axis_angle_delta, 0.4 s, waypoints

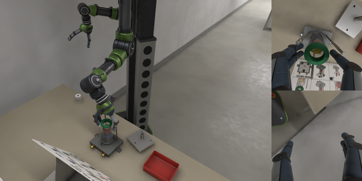R 270 -220 272, 52 0 -85, 85 0 52, 126, tips 0 -75 146, 12 74 147, -12 74 147. L 282 523 141, 0 0 -100, -63 78 0, 71, tips 0 45 146, 12 -43 147, -12 -43 147. Base. Camera 442 1222 882, -33 -73 -59, -92 38 4

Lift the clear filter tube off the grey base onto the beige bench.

right position: -0.1 0.0 0.0; index: 0.0 0.0 0.0; middle: 0.0 0.0 0.0
left position: 0.0 0.0 -0.2; rotation: 0.36 0.93 -0.07 0.2; gripper: 6.3; thumb: 0.0 -0.4 0.0; index: 0.0 0.5 0.0; middle: 0.0 0.5 0.0
base: 0.0 0.0 0.0
